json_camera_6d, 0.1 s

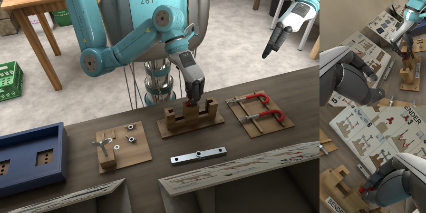R 94 -27 645, 8 74 67, 40 59 -70, 4, tips 15 37 124, 22 54 126, 4 57 125. L 298 -151 616, -31 72 62, 53 -41 74, 10, tips 15 -29 125, 15 -64 125, 6 -44 75. Base. Camera 565, -6 -69 -72
{"right": {"position": [0.094, -0.027, 0.645], "rotation": [0.915, -0.320, 0.248, 0.397, 0.589, -0.704], "gripper": 0.004, "thumb": [0.015, 0.037, 0.124], "index": [0.022, 0.054, 0.126], "middle": [0.004, 0.057, 0.125]}, "left": {"position": [0.298, -0.151, 0.616], "rotation": [-0.791, -0.555, 0.259, 0.530, -0.408, 0.743], "gripper": 0.010, "thumb": [0.015, -0.029, 0.125], "index": [0.015, -0.064, 0.125], "middle": [0.006, -0.044, 0.075]}, "base": [0.000, 0.000, 0.000]}

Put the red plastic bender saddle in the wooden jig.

{"right": {"position": [0.095, -0.023, 0.644], "rotation": [0.914, -0.325, 0.244, 0.402, 0.637, -0.658], "gripper": 0.000, "thumb": [0.015, 0.047, 0.121], "index": [0.021, 0.049, 0.124], "middle": [0.005, 0.052, 0.124]}, "left": {"position": [0.298, -0.151, 0.616], "rotation": [-0.791, -0.555, 0.259, 0.530, -0.408, 0.743], "gripper": 0.010, "thumb": [0.015, -0.029, 0.125], "index": [0.014, -0.065, 0.126], "middle": [0.006, -0.044, 0.074]}, "base": [0.000, 0.000, 0.000]}
